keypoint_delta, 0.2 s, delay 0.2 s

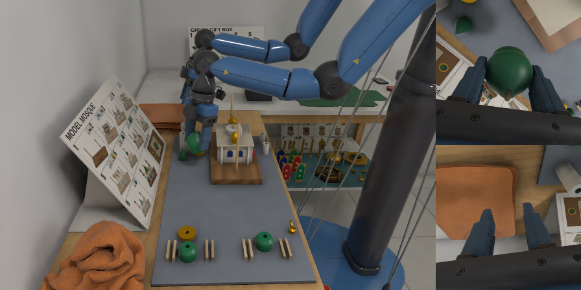R -112 446 1096, -33 94 -7, 21 0 -98, 40. L -53 457 798, -13 98 -12, 68 0 -74, 57. Base. Camera 574, 1 51 86, 100 -2 0

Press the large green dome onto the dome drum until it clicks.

R500500500 L567456551498500508506500489 B500500500
